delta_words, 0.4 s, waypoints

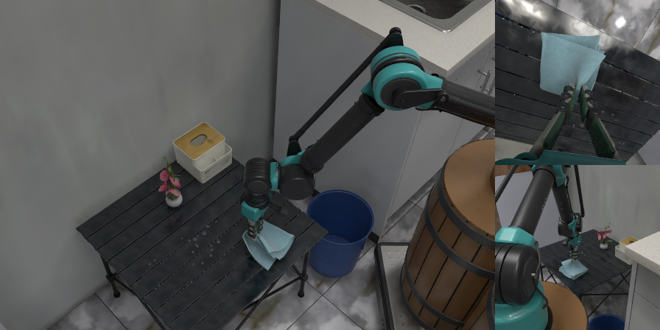R 22 1393 937, -2 100 -3, -58 -3 -81, 9. Camera 1897, 0 76 65, 100 0 0

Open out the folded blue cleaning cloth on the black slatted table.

R right 12 up 24 away 17 tipnear 3 tipleft 2 close 4
